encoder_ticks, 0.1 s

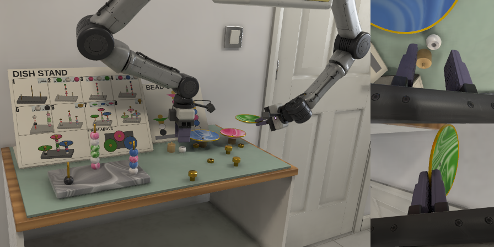R joints 14 48 -100 96 -72 -58 35, 248 -217 882, 83 31 -46, 43 16 89, 4. L joints 30 41 -104 112 22 -68 -12, 182 166 885, 0 0 -100, -97 25 0, 41. Torso joints 775. Base. Camera -898 745 1304, 84 -46 -29, -46 -88 5
2211,2589,908,3140,1234,1392,2447,4,2390,2514,864,3325,2302,1274,1910,41,775,0,0,2048

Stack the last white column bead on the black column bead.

2211,2589,908,3141,1233,1391,2447,0,2387,2511,863,3319,2300,1278,1910,41,775,0,0,2048
